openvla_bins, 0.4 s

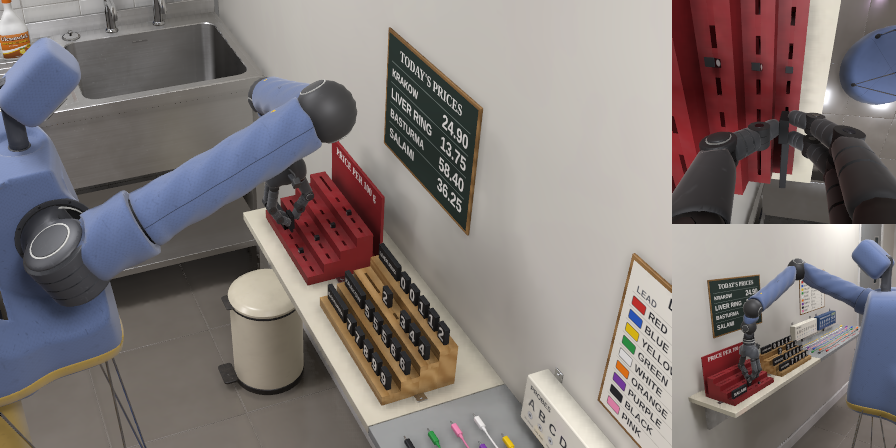R -119 -25 2377, 7 80 60, -92 28 -27, 7, tips 0 -15 175, 15 14 177, -15 14 178. Base. Camera 1449, 1 -82 -58

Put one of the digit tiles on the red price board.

130 136 132 126 126 131 0 128 128 128 128 128 128 128 128 128 128 128 128
